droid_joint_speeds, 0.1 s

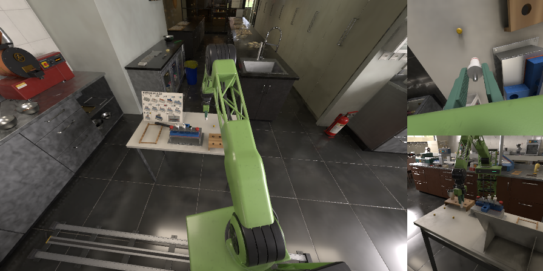R joints 2 57 84 0 39 105, 993 -37 160, 1 0 -100, -96 29 -1, 28. Torso joints 816. Base. Camera 19 179 938, 68 -13 -72, -19 -98 0

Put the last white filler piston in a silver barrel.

[-0.16, -0.27, 0.40, 0.00, -0.13, 0.16, 0.84, 0.000, 0.000, 0.000, 0.00]
